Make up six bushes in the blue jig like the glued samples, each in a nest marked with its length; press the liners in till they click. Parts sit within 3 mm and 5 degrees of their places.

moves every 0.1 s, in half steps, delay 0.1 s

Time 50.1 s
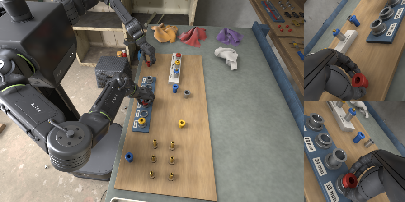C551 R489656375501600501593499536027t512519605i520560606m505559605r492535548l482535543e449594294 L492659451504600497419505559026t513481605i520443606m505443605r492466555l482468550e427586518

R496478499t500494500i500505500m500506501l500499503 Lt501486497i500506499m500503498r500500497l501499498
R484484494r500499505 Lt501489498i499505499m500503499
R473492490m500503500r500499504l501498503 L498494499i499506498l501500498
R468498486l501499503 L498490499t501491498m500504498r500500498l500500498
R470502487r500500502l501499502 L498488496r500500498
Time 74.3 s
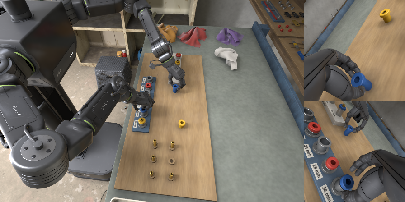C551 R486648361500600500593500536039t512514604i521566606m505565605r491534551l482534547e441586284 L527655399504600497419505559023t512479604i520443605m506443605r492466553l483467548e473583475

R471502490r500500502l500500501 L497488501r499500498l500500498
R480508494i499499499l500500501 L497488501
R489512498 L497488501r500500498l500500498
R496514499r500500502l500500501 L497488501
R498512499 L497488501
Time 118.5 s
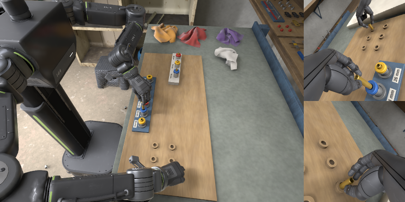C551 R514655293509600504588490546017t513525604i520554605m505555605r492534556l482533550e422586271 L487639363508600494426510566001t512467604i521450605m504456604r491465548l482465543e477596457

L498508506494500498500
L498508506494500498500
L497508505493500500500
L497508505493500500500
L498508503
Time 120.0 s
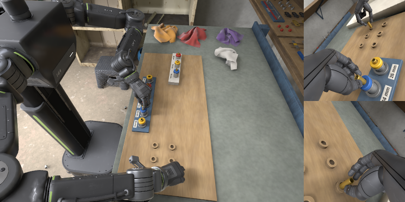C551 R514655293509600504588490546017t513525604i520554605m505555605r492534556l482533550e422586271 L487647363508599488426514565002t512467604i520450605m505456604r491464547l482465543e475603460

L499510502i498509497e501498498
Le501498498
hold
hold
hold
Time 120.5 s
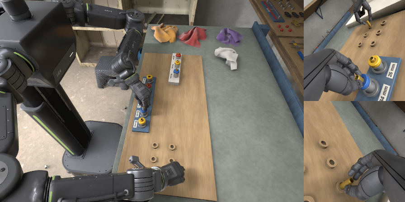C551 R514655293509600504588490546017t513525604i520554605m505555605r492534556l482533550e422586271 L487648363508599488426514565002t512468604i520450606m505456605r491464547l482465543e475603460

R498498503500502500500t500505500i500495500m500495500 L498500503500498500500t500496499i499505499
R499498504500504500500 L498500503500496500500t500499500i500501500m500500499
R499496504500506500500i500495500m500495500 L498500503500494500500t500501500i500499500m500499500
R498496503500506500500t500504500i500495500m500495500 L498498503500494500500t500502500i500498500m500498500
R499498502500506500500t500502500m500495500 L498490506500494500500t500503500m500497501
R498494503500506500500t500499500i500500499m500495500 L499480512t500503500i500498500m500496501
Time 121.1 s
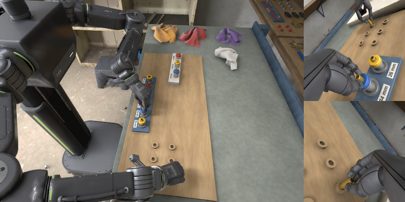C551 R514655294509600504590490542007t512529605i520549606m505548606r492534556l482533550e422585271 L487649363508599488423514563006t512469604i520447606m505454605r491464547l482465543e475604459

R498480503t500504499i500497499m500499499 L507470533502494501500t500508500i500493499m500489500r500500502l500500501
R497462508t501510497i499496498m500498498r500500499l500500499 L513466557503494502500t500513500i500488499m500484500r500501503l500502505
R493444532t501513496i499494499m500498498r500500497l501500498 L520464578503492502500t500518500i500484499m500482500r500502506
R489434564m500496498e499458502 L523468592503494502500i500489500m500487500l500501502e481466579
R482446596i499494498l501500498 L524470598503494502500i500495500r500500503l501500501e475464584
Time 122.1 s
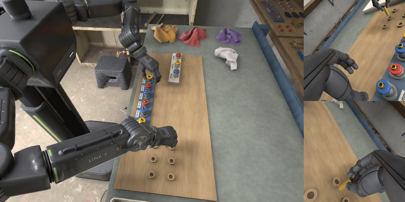C551 R510642322509600504591490541003t512531604i520548606m505546604r492533551l483533546e424576273 L496636395506600492417509555047t512491604i520431605m505431605r492466555l482467549e467593486

R474494634 L526474599505492503500
R472496633502498501500r500501498l500501498 L526472599505494503500
R473496631e566506549 L525472596503494502500
R474496629e569504555 L524472598503492502500
R476494630501498498500e572506565 L524472598502492504500
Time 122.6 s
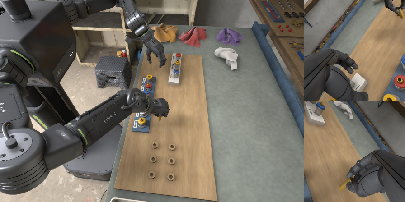C551 R504642351508600504590491543003t512531604i520548606m505546605r492534548l482534544e436577280 L502631417504600495414506551047t512491604i520431605m505431605r492466555l482467550e455588501

R476494630t502512496i498491496r500501499l500501499e573508575 L524472598503492502500
R473494631 L524472595503494502500
R472496630500498500500 L524472595503492502500
R473496628 L525472593505492503500
R474498629502496501500i498491497r499501499e560508602 L522476589505492503500
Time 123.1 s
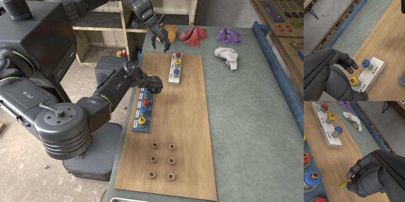C551 R500641377509600504590491543003t512531604i520548605m505546605r492535547l482535543e451579296 L507625436503600497412504547047t512491604i520431605m505431605r492466555l482467550e443584511

R474498629e554508607 L520480578503492502500
R474498627e546504612 L516486563503494502500
R473498617501498498500 L510494543503496502500
R477500600 L505500525
R482504570 L501502510502498501500
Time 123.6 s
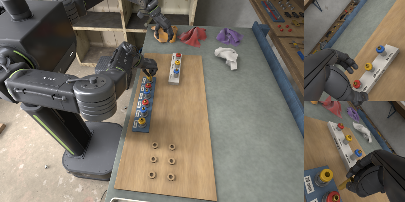C551 R494641408508600504589491545003t512531604i521547606m505546605r491536547l482535543e463580319 L512622453500600499409500542047t512491604i520431605m505431605r492466555l482467550e436583514

R490508541
R495506518
L498498496
hold
hold
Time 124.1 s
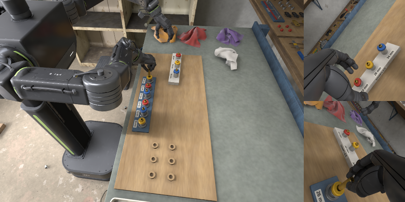C551 R493642416508600504589490545003t512531604i521547606m505546605r491536547l482535543e465583329 L513622454500600500409500542047t512491604i520431605m505431605r492466555l482467550e436583514

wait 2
R498498496 L498498496
R497500493 L497498493
hold
Rt503511496i497490496 L496498495
hold
R498498499
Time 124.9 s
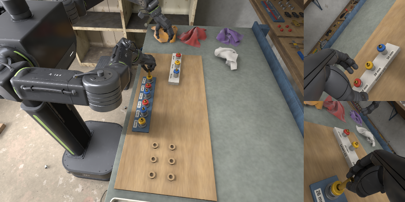C551 R493642415509600504589490545003t512531604i520548606m505546605r491536547l482535543e465583328 L512622454500600500409500542047t512491604i520431605m505431605r492466555l482467550e436583514

hold
hold
R500500500t501512496m500498499
R502504501
R502508501
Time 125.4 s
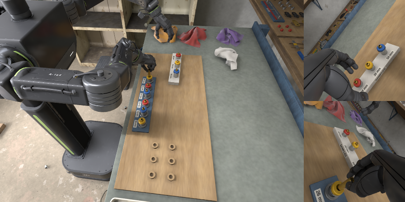C551 R493642415509600504589490545003t513531604i520548606m505545604r491536547l482535543e465583328 L512622454500600500409500542047t512491604i520431605m505431605r492466555l482467550e436583514

R500508500
R497508498502500497500
R495508497505500496500
R495508497505500496500
R496510495505500496500
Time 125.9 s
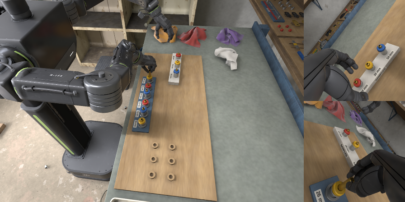C551 R494644416510599505589489545003t512531604i520548606m504545605r491536547l482535543e465585328 L512622454500600500409500542047t512491604i520431605m505431605r492466555l482467550e436583514

R496508495506500494500
R496508495
R495510497504500498500
R497512498
R498512499
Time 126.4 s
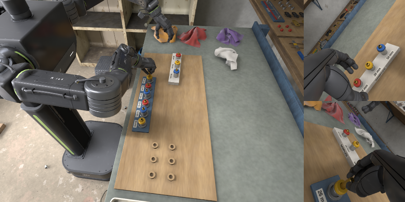C551 R493646415512599509588485545003t512531604i520548606m504546605r491536547l482535543e465588327 L512622454500600500409500542047t512491604i520431605m505431605r492466555l482467550e436583514

R498510499
R498510499
R497512498e501502503
R497512498
R497510498
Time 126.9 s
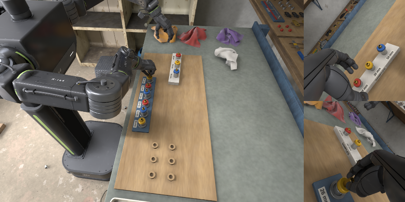C551 R493649415512599509588485545003t512531604i520548606m504546605r491536547l482535543e465589327 L512622454500600500409500542047t512491604i520431605m505431605r492466555l482467550e436583514

hold
hold
hold
R498498499500502500500t501510496i498491496
R498498499500504500500t500504499i499496499m500499500
R498498499500506500500t500499500i500501500m500501500
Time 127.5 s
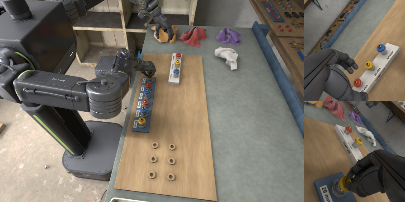C551 R493651415512599509588485544003t512531604i520548606m504546605r491536547l482535543e465590327 L512622454500600500409500542047t512491604i520431605m505431605r492466555l482467550e436583514

R498498496500506500500t500499500i500501500
R498486489t500498500i500502500m500502500
R499474476t500498500i500502500m500503500
R499462444499502502500t500496500i500505500m500506500
R499458411497502505500t500490500i500510499m500511500r500498502l501498502e481460423
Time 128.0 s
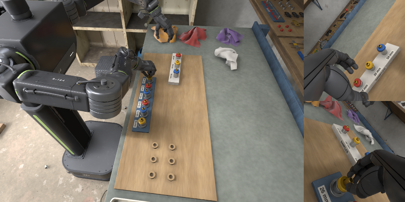C551 R493650414513599509590485542008t512529604i520550606m504547605r491536547l482535543e465589326 L512622454500600500409500542047t512491604i520431605m505431605r492466555l482467550e436583514

R500458387497502505500t501485500i500514499m500515500r500498505l500499504e471456402
R500462377497502505500t501485500i500514499m501516500r500499504e460456394 Le503500499
R499464375497502505500i500510500r500500503l500500502e450460395
R499462375496502507500t500495500l500500503e439460393
R500462373496502507500r500500502e433462403 Le503498499
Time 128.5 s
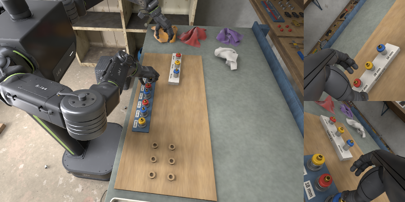C551 R494641394510599507591488540040t513513604i520566605m505565605r491534551l482533546e458580305 L512622453500600500409500542047t512491604i520431605m505431605r492466555l482467550e436583514

R500462373496502507500e424462404
R500462373497502505500r500500502l501500501
R499464375497502505500r500500502l501500501
R499464375496504507500
R499464375
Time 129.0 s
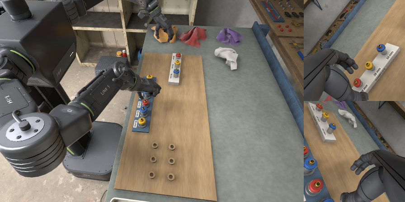C551 R494632364506600504592493539046t513510604i520569605m505569605r491534554l482533549e440573284 L512622453500600500409500542047t512491604i520431605m505431605r492466555l482467550e436583514

R499464375496502507500r500500501e411486443
R501464376496502507500e413490450
R500468385e424498462
R500474399497502505500e438502471
R498486427495502504500
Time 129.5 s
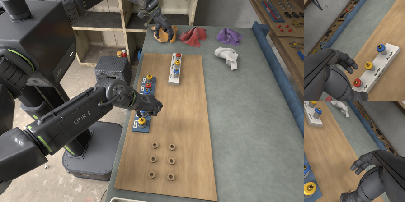C551 R494625337502600502593498538046t513510604i520569605m505569605r491534555l482533550e421571272 L512622453500600500409500542047t512491604i520431605m505431605r492466555l482467550e436582514

R499496454
R498502477
hold
hold
hold
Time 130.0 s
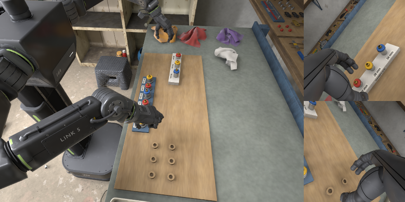C551 R494624326500600500593500537046t513510604i520569605m505569605r491534555l482533550e415572269 L512622453500600500409500542047t512491604i520431605m505431605r492466555l482467550e436583514

hold
hold
hold
R499500502
hold
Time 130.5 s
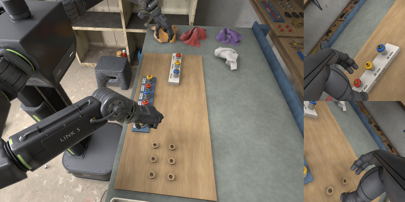C551 R494624326500600500593500537046t513510604i520569605m505569605r491534555l482533550e415572269 L512622453500600500409500542047t512491604i520431605m505431605r492466555l482467550e436583514

hold
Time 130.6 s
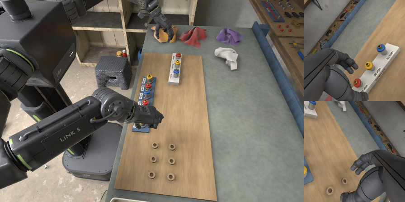C551 R494624326500600500593500537046t513510604i520569605m505569605r491534555l482533550e415572269 L512622453500600500409500542047t512491604i520431605m505431605r492466555l482467550e436583514

R497498501
hold
hold
hold
hold
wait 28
done
